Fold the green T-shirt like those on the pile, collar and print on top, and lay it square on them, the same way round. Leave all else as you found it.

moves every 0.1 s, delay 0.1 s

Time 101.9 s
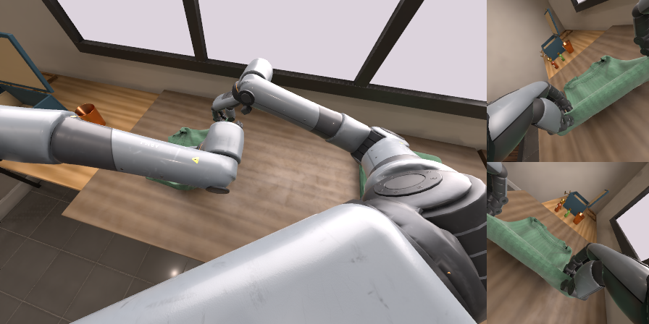C558 R483617366500600499405500531003t516538623i524557624m506558624r487554621e582586312 L467616315499600500595501470002t516456622i525437624m506438625r486441621e412538285 E478558

R490476502 L490476503e494478492
R490475503500501500500 L490476503500501500500e496471491
R491475503 L491476502e495476490
R492475502500501500500 L492475502e493482490
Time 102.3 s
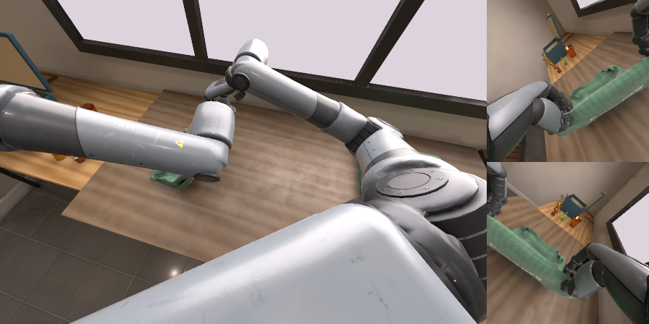C558 R479604367500600499405500531003t516538623i524557624m506558624r487554621e577582318 L463604317499600500595501469002t516456622i525437624m506438625r486441621e408525280 E478558

R494475501 L493475501500501500500e495479489
R495475501500501500500 L493475502e498474488
R497475501500502500500 L494475501499502501500e499478489
R499475500500502500500 L495475500499503501500e496484489
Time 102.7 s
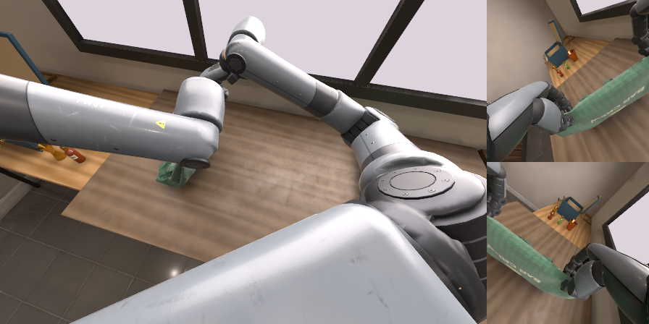C558 R477594367500600499406500533003t516538623i524557624m506558624r487554621e574578322 L460593318499600500594501467002t516456622i525437624m506437625r486441621e406516275 E478558

R500476499500503501500 L494475500500503501500
R501476498501504501500 L494475500501504501500
R502475497501505501500 L494476500501505502500e497482486
R502475496501505502500 L494476500501505502500e500476484
